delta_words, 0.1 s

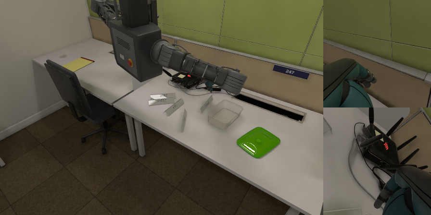R 313 829 1259, 25 97 3, -28 4 96, 14, tips 15 27 124, 15 67 125, 6 44 74, -10 40 66. L -65 596 1806, 42 89 17, 27 5 -96, 96, tips 15 12 123, 21 -106 124, 4 -106 125, -13 -107 122. Base. Camera 955, -2 61 79, 100 4 0

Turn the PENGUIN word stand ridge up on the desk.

R left 8 down 23 near 15 tipnear 11 ccw 17 tipright 2 open 1t501500500i500500500m500500500r500500500 L right 0m500500500 B500500500
